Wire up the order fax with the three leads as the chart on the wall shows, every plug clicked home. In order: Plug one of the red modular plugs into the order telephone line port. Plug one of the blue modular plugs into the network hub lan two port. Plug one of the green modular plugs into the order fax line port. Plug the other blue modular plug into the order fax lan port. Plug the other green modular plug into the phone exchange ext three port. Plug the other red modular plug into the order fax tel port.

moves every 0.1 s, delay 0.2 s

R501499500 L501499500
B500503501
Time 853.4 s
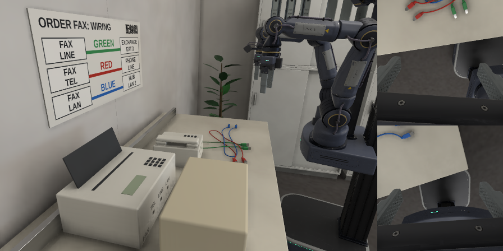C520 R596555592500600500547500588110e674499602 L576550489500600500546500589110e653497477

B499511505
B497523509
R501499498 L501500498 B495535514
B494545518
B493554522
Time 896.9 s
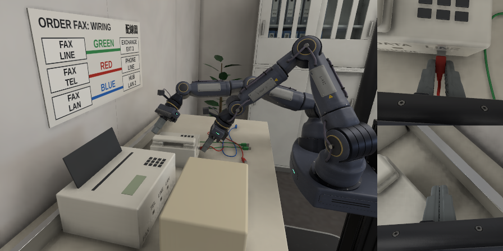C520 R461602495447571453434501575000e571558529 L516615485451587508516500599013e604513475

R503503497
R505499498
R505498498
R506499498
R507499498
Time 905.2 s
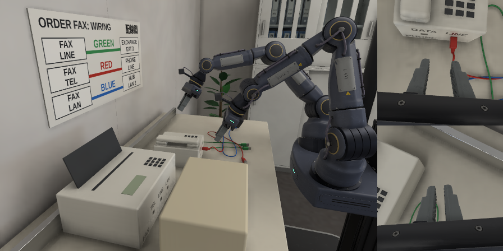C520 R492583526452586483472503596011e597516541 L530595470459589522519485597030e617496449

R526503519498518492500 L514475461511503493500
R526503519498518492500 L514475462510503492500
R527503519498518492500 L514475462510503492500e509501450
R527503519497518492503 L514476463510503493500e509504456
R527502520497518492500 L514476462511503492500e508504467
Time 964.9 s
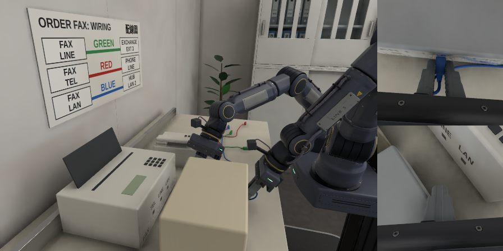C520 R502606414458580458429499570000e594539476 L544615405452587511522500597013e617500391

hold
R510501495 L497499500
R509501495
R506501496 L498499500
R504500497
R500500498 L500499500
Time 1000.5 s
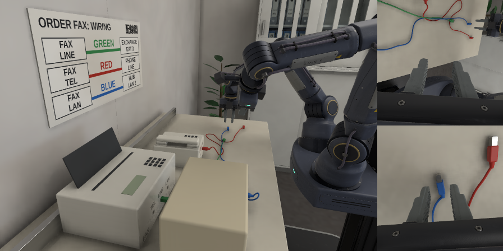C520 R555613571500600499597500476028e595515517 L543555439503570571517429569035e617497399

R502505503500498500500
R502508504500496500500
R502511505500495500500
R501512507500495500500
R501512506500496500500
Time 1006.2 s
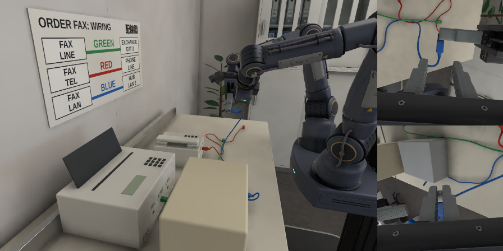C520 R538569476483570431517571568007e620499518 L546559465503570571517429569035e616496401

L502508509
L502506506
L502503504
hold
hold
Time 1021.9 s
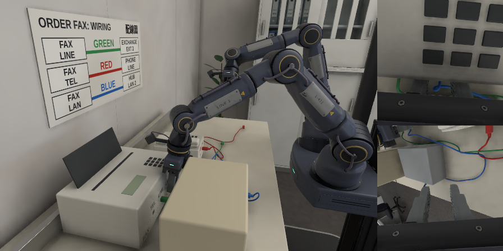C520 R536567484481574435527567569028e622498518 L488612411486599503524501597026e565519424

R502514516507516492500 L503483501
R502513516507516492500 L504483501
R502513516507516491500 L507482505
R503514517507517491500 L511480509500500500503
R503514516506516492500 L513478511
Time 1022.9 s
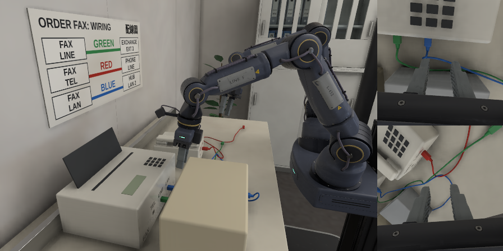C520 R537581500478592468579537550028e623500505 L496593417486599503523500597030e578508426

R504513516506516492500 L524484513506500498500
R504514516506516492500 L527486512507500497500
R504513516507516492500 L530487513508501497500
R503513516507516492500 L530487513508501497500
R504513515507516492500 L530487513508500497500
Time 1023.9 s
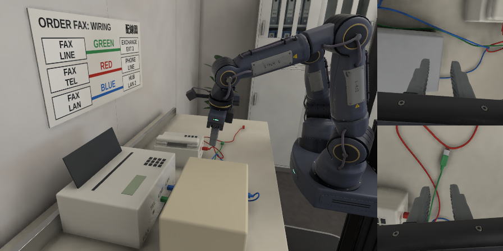C520 R540595516498600498600502500028e611512489 L523579430495596528523474594033e601498413

R502527502500514500500 L530486512508500497500
R501523501500512501500 L530486512508501497500
R501517500500508500500 L530487512508501497500
R501510500500505500500 L529487512508500497500
R501504500 L527488511507500497500
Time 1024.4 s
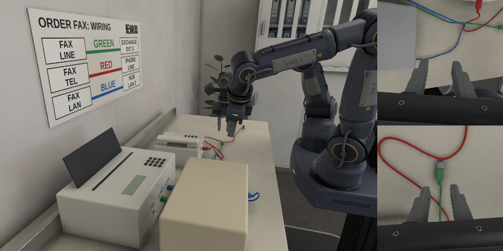C520 R541607517500600500598500478028e605518485 L538572436499591542522460589033e613496404

L523489509506501497500
L516492507504501498500
L510495505503500499500
L505497503
L503498501
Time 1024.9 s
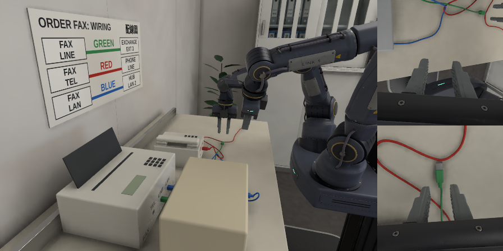C520 R541608517500600500597500476028e605518485 L548568440503587550521451584033e621498397

hold
hold
R504500504
R507500509
R511500517e501496504
R516501524500499500500e501494508
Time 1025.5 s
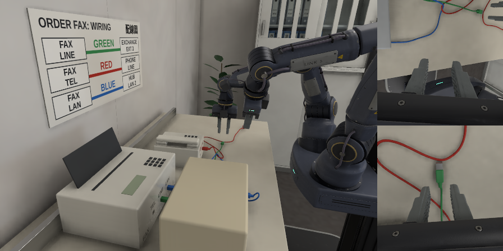C520 R541608518500600500597500476028e605518486 L548568440503586550520450584033e621498396

R520502531e501492513 L501501504500502501500
R523502535500499500500e501490517 L501502508499504501500
R525502538500498500500e501489518 L499505514499507503500
R525501538e502489520 L498507519498511505500
R525500539500499500500e501490522 L497510525498514506500
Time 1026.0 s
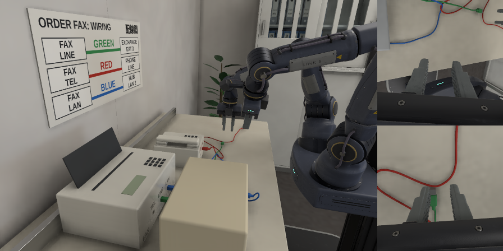C520 R550609532500600500597500478028e606513492 L548569442504587550524451584033e619497398

R525500540500499500500e501491523 L497512530497516507500
R525500540500499500500 L497513531497517508500
R524500537500498500500 L497514530497518508500
R524500537 L497514531498517507500
R523501537 L497514531498517507500e484499525
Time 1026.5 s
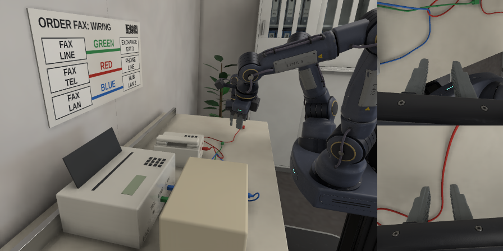C520 R563610552500600499598500480028e607508505 L546575455506589544551459576033e611496407

R523501537501499500500 L498513530498517508500
R523500536 L497512529497517508500
R522500533500499500500 L497512530497517508500
R518500527500499500500 L497513530498517507500
R513500519e497501512 L497513531498517507500
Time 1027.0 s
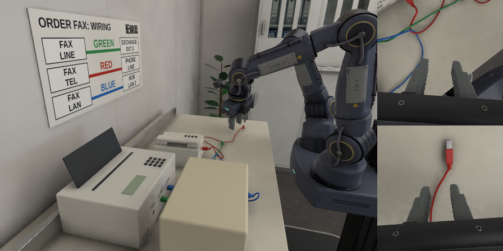C520 R574610570499600500598500482028e608505518 L544582471508592538576470558033e603496419

R508500512 L496513529498517507500
R504500506 L495513530498517508500
R502499502 L495514530498517508500
L495513530497517508500
L495514529497517508497
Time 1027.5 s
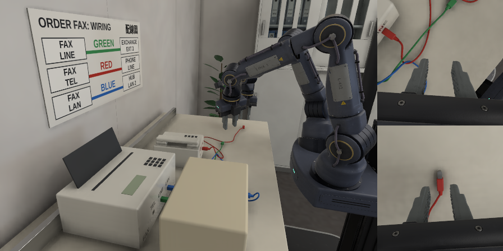C520 R579611578500600500599500483028e607505522 L541589487507595532593483532033e596499431

L496512528498516507500
L497513529498517507500
L497513527498516507500
L497514525499515506500e492511524
L499515519500512504500e492510518
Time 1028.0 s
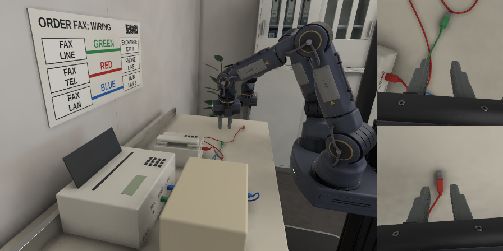C520 R579611578500600500599500483028e608505522 L539596502503597526600496503030e589503443

L502516513501509501500
L504516509501507500500
L505517509502507500500
L506517510502507500500
L505517510501507500500
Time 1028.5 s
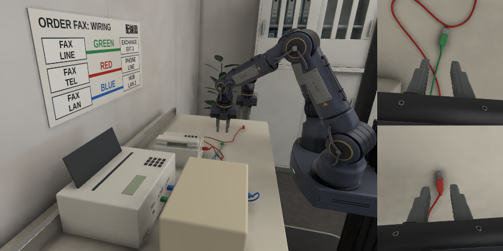C520 R579611578500600500599500483028e608505522 L539605510504597525599500484030e585508450

L503514509501506500500
L502512507501505500500
L502508505501504500500
L502506503501503500500
L501502501
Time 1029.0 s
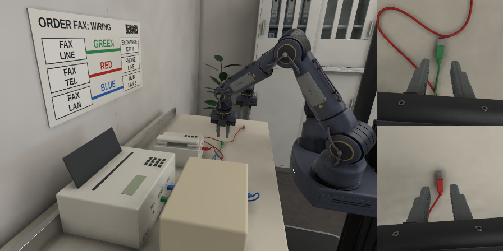C520 R579611578500600500599500483028e608505522 L540613515507596526596500474030e581512453

hold
hold
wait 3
R500499498 L500499498
hold
hold
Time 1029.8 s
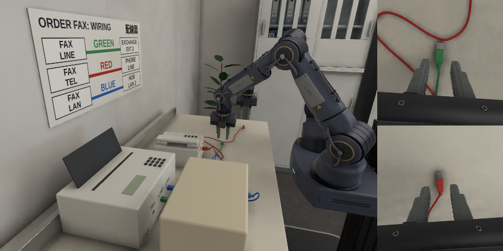C520 R578611578500600500599500483028e608505522 L541614515508596527596500472030e580512453

hold
L501500500
L501502501
L501504501
L501506501
L501508501
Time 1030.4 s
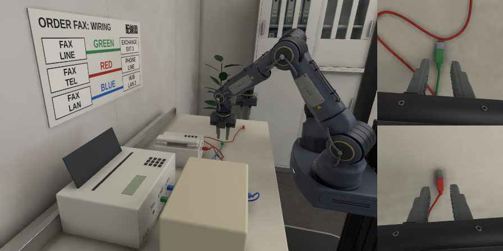C520 R578611578500600500599500483028e608505521 L541615516508596527596500472030e580513453

L501509502
L501510502
L501510502
L501509502
L501508501
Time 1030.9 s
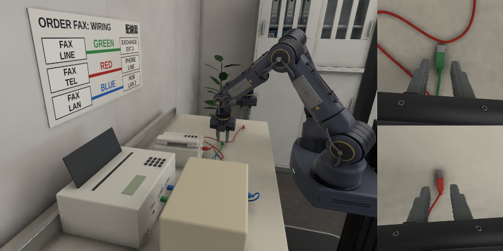C520 R578611578500600500599500483028e608505521 L541620517508596527596500472030e578515455

L501505500
L501503499
hold
hold
L501499500500500500470
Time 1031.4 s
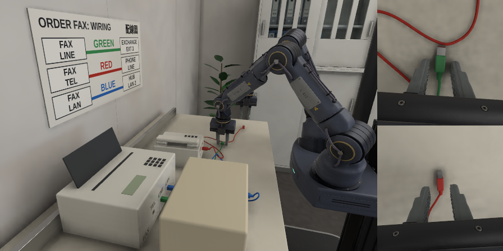C520 R578611578500600500599500483028e608505521 L541622517508596527596500472030e577516456

hold
hold
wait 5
L500498498
L500496497
L500491496
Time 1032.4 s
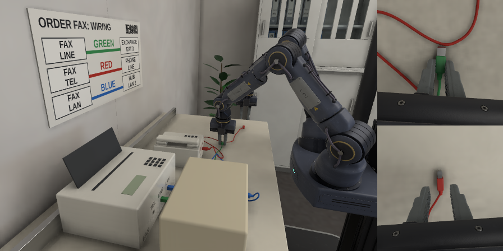C520 R578611578500600500599500483028e608505521 L541622517508596527596500472013e577516456

L500486496
L500482495
L500481492500499500500
L498474485500495500500e513485487
L497468477501490500500
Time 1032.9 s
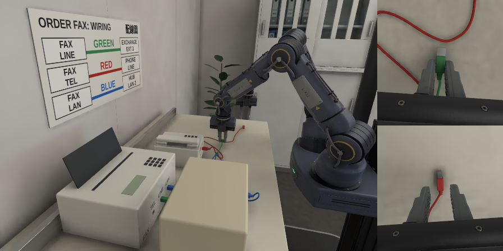C520 R578611578500600500599500483028e608505521 L541617515507596527596500472013e579513453

L496465473502487500500
L495465471502487500500
L495465472501487500500
L495466473501487500500
L495466474502487500500
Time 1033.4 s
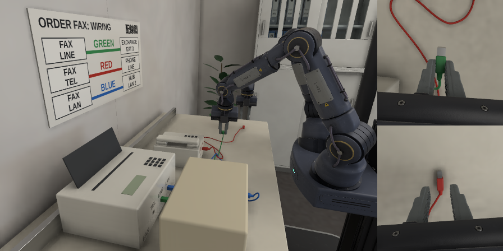C520 R578611578500600500599500483028e608505521 L538600503502595530600501490013e589503440

L495466474502488500500
L495466473501488500500
L494466472501487500500
L494468470502487500500
L495471469502487500500
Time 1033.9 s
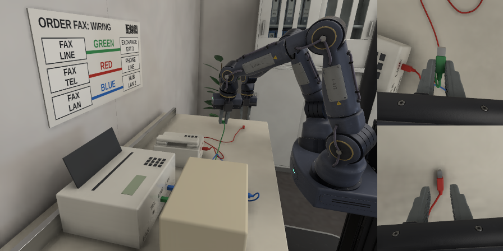C520 R578611578500600500599500483028e608505521 L535583490495594533599501513013e598497427

L495479465501486500500
L494486461501486500500
L493490458502486501500
L493490457502485501500
L495489457501485501500
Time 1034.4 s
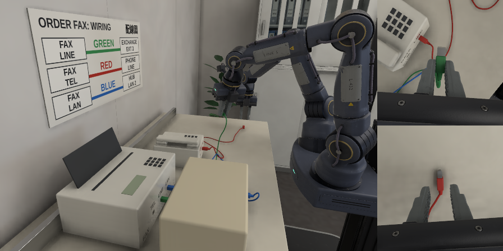C520 R578611578500600500599500483028e608505521 L532572472487593533593500537013e606496415

L495489456501485501500
L495489457501486501500
L495490459501486501500
L497493474501491501500
L499498490
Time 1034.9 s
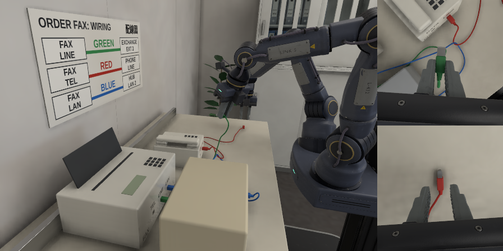C520 R578611578500600500599500483028e608506521 L529567450476592531580501559013e615496403

hold
hold
hold
hold
L502499501
hold
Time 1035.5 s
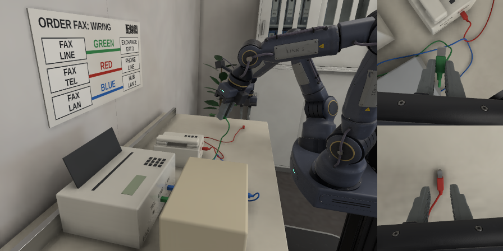C520 R578611578500600500599500483028e608506521 L528566446474592530577501564013e615496402

L501499501
hold
hold
hold
L499496482501494501500
L497492465501488501500
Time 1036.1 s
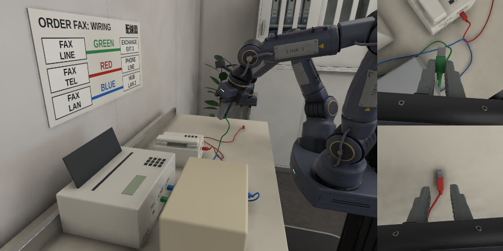C520 R578611578500600500599500483028e608506521 L528566446474592530577501564013e615496402

L496490456502486501500
L498491456501486501500
L507498459501486501500
L519505463501487501500e526510472
L525510466501488501500
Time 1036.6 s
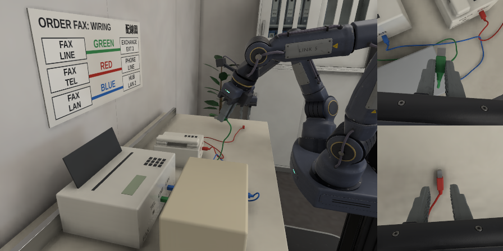C520 R578611578500600500599500483028e608506521 L527562428467590527563500578013e623498395

L526511468500489501500
L527512467500489501500
L527511467500489501500
L527511466501488501500
L526510467500489501500
